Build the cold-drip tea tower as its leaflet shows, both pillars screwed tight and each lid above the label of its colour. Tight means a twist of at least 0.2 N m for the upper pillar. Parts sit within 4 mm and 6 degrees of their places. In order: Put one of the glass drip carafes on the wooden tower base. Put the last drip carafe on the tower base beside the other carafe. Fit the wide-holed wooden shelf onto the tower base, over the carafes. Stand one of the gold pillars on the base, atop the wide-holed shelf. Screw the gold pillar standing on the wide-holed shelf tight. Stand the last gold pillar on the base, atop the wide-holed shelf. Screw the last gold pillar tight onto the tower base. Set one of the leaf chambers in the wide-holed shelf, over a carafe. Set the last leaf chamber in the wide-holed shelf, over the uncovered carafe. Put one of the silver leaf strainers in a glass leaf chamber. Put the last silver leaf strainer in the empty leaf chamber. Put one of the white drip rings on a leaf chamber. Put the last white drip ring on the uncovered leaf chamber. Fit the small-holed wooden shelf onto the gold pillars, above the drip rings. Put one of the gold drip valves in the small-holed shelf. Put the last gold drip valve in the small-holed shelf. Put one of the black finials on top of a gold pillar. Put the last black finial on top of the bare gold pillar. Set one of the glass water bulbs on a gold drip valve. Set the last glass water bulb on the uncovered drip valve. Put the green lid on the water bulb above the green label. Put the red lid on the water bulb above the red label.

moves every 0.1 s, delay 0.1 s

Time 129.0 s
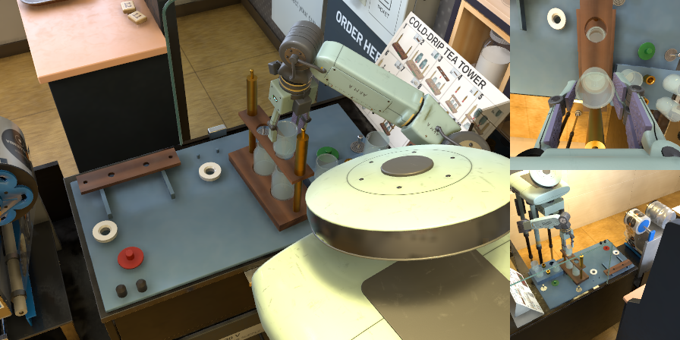C548 R520716475493599512588501548053e598693432

R500506500
R500506500
R500506500
R500505500
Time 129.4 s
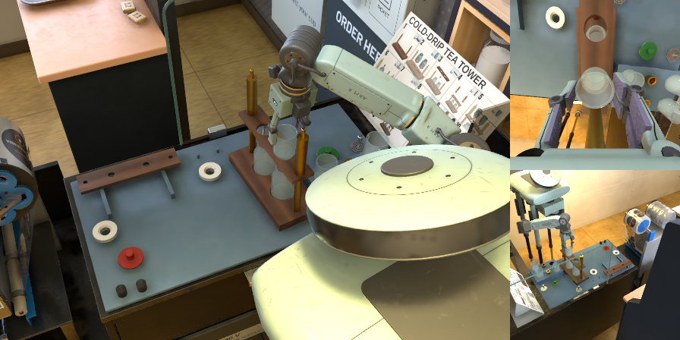C548 R520719475493599512588501548053e599695432

R500505500
R500506500
R500506500
R500504499
